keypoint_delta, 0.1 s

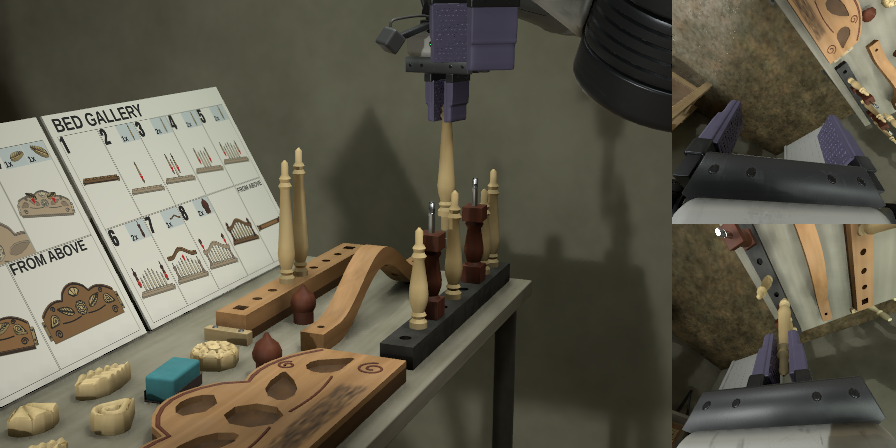R 142 157 1344, 1 100 -1, -77 1 64, 14. L 115 55 909, 0 100 0, -19 0 98, 94. Base. Camera 419, 0 22 98, 100 1 0

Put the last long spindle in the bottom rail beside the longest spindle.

R480501509489500509511500492 L500500500
